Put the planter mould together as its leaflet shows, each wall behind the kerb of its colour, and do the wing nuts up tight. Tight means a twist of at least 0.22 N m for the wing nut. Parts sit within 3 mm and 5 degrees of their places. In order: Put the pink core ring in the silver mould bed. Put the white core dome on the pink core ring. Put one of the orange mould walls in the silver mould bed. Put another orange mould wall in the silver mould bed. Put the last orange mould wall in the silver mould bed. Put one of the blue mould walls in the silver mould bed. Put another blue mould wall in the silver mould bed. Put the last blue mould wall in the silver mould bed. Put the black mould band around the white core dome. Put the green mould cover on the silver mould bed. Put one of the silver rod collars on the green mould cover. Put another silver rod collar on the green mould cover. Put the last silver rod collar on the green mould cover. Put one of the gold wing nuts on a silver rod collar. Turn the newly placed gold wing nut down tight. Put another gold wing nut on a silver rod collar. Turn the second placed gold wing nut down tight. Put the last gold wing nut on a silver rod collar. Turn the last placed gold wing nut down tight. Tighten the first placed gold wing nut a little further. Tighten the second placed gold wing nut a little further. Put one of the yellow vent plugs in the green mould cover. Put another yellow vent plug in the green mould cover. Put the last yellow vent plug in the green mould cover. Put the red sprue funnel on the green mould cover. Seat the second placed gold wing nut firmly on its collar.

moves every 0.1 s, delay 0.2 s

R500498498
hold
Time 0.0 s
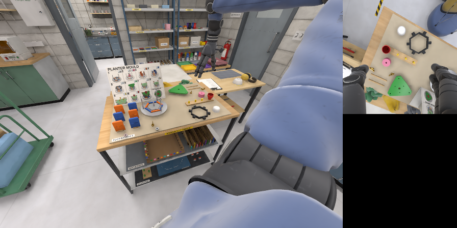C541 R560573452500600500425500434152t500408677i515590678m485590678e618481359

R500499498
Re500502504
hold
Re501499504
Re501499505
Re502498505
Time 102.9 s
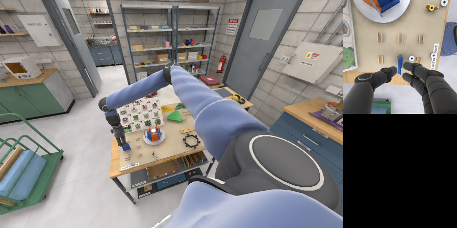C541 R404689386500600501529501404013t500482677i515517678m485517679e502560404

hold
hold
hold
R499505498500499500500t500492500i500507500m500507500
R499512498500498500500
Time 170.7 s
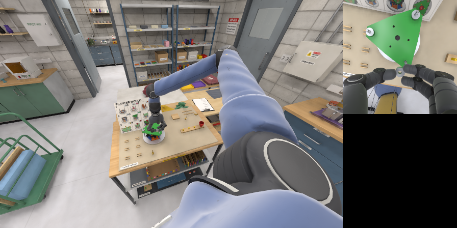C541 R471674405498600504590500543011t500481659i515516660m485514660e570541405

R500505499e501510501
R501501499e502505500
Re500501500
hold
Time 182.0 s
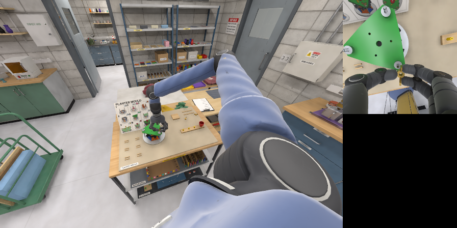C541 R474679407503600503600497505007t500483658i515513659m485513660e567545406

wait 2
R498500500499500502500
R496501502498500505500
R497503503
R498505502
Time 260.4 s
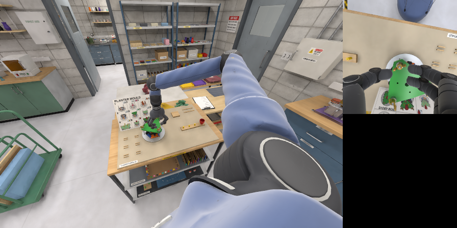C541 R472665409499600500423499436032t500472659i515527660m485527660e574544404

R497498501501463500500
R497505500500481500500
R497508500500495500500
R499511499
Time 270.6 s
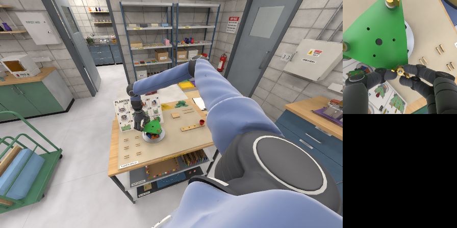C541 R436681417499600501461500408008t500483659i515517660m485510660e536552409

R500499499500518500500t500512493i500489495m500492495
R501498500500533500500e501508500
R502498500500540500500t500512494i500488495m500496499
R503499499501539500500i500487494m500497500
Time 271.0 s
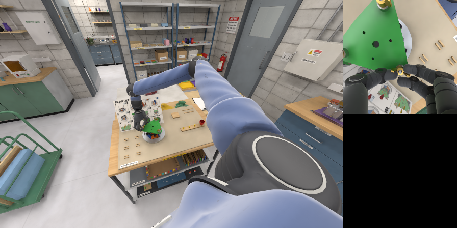C541 R436682417499600500439500421003t500484658i515517660m485503655e537555409

R502499498501526500500t500512493i500486494
Rm500498500
hold
hold
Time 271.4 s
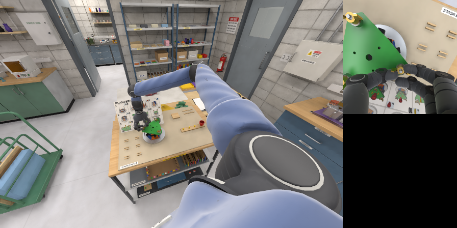C541 R437683418499600500416499446001t500485658i515517661m485500655e538559409

R500498497t500506497i500492497
Rt500500499i500499500m500501500
Rt500498500i500501500m500502500
Rt500497500i500503500m500504500
R501497497t500496500i500505500m500505500
R501494497t500492500i500510500m500513502
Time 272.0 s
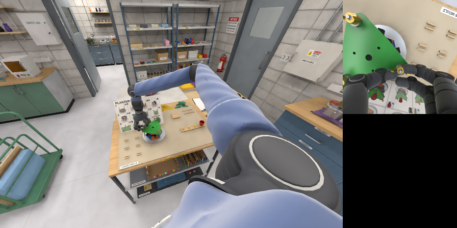C541 R437683418499600500416500446003t500483659i515517661m485502655e538559409

R501485497t500482501i500518500m500519503
R502475499501501500500t500480502i500521500m500517503
R505471503500488500500t500482501i500519499m500515502
R510476507500473500500t500497500i500504499
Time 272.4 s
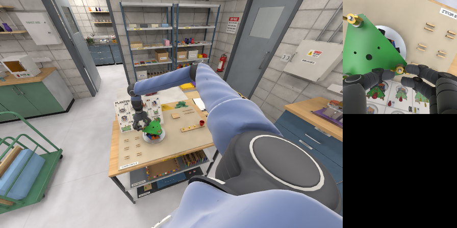C541 R437679418499600501416500446034t500469659i515531660m485519658e540557408

R513485511500463500500t500505499i500494500m500505501e508485500
R514492513500458499500t500507499i500491501m500502501
R513496513500456499500
R513498511501456500500t500502500i500497500
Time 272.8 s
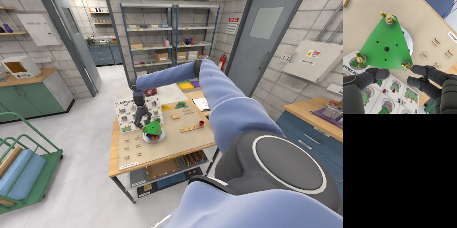C541 R442674423499600500454500411039t500468659i515532660m485528660e544553409

R512495511501455500500e508490499
R513495510500455500500e505488499
R513495510500454500500e505490499
R512495510501454500500e505490499
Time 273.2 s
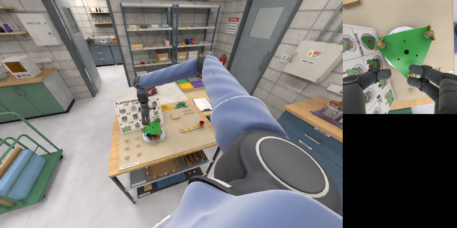C541 R449672429499600500529500404036t500469659i515529660m485528660e548547408

R513498510501456499500e504493499
R513496511500457500500e504492499
R515496513500457500500
R517497514501457500500
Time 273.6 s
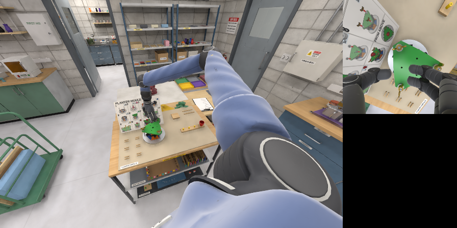C541 R454671434499600500583501444036t500470659i515529660m485528660e550542408

R517502513501467500500
R513507511500482500500
R508510507500493499500
R503510502
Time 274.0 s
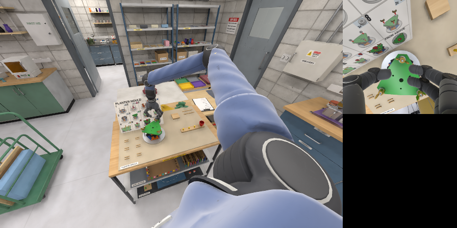C541 R460673440499600500598501481036t500470659i515529660m485528660e554540408

R500506499501500500500
R500502498
R501499498
hold
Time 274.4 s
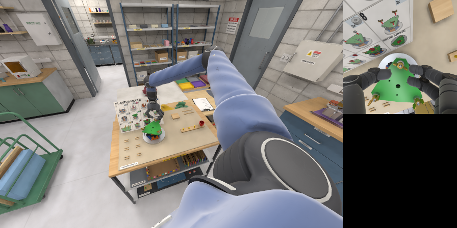C541 R461676441500600501598500482036t500470659i515529660m485528660e554542408

hold
hold
R501505499500499500500
R502512498t500502499i500498499m500498499
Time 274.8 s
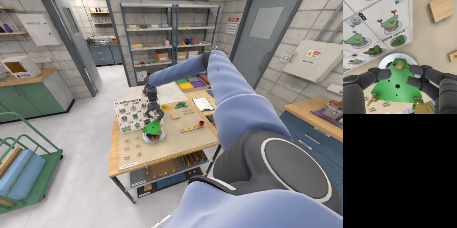C541 R461676441500600501598501482036t500470659i515529660m485528660e554542408

R502513498t500502500i500498500m500498500
R500510499t500502499i500498499m500498499
R500508498t500501500i500499500m500500501
R500507497t500502500i500499500m500499500
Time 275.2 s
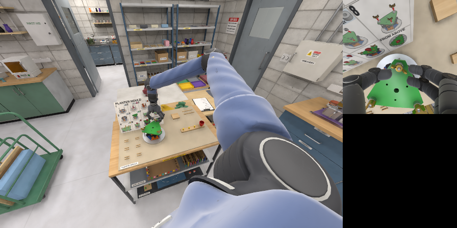C541 R462682441500600501599500483033t500471658i515527660m485526660e553545408

R500504498t500499501i500501501m500500501
Rt500500501i500500501
hold
hold
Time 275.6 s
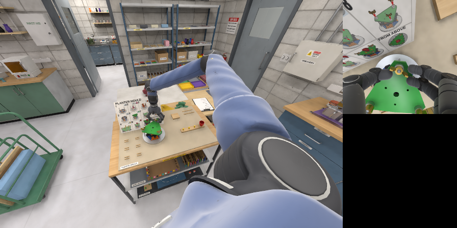C541 R462685441500600501599500483032t500472659i515527660m485527660e552546408

Rt500505500i500495500m500495500
hold
Rt500505500i500495500m500494500
Ri500495500m500495500
Rt500503500i500495500m500495500
Ri500495500m500494500
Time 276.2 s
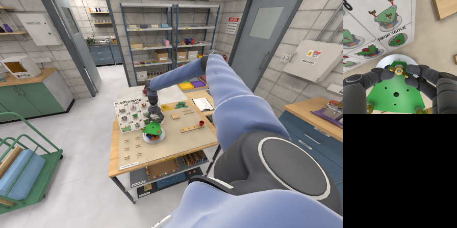C541 R462685441500600501599501483021t500477659i515521660m485520660e553546408

Rt500504500i500495500m500494500
Rt500504500i500495500m500494500
Rt500500499i500495500m500494500
Ri500495500m500494500
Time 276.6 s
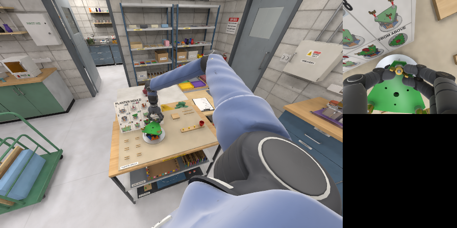C541 R462685441500600501599501483012t500480660i515516660m485514661e552546408

Rt500501499i500499499m500499499
Rt500507497i500497497m500498497
Rt500512495i500493496m500495496
Rt500512494i500492495m500494496
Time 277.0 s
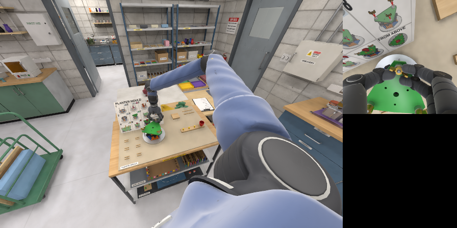C541 R462685441500600501599501483008t500480659i515514660m485509659e552546408

Rt500509495i500492496m500496498
R500498498500511500500t500510494i500489495m500497499
R499498499500530500500t500511493i500488494m500498499
R498499499500543500500e500512501
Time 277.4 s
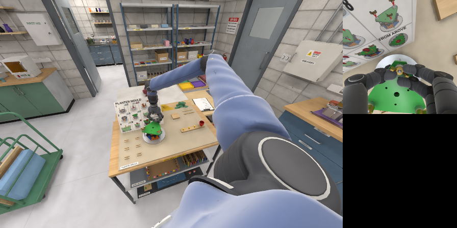C541 R462685441500600501598500481004t500482659i515515660m485504656e553547408

R498499500500547500500t500513493i500486493m500497499
R499499500500548500500
R499499501500549501500t500513493i500485493e502514500
R500499501500549501500
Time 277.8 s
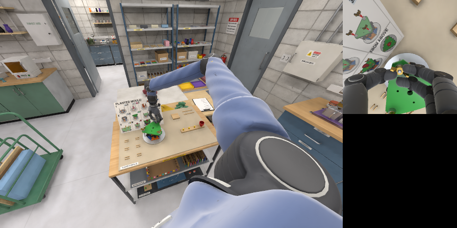C541 R461685442500600500561500421002t500483659i515515661m485501655e553552408

R500499501500548500500
R501499501500548500500t500513492i500483491m500498500
R501500501500548500500e502512500
R502500501501548500500
